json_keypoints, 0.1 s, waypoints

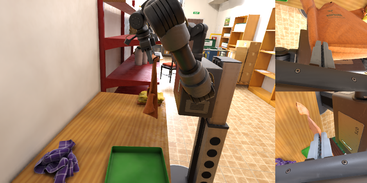R 302 -161 1258, -32 21 -92, -95 -3 32, 4. L 302 128 1260, -32 -21 -92, 7 -98 20, 3. Base. Camera 270 978 1414, 10 -93 -36, -99 -12 4
{"right": {"points": [339.9, -186.0, 1369.4, 312.7, -160.8, 1254.7, 290.4, -161.6, 1262.2]}, "left": {"points": [340.1, 153.5, 1370.8, 302.5, 117.2, 1262.2, 300.8, 139.6, 1257.7]}, "base": [0.0, 0.0, 0.000]}

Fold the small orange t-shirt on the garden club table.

{"right": {"points": [339.7, -186.2, 1369.6, 311.7, -161.2, 1255.1, 292.3, -161.8, 1261.6]}, "left": {"points": [340.0, 153.3, 1370.9, 302.9, 118.8, 1261.7, 301.5, 138.4, 1257.8]}}
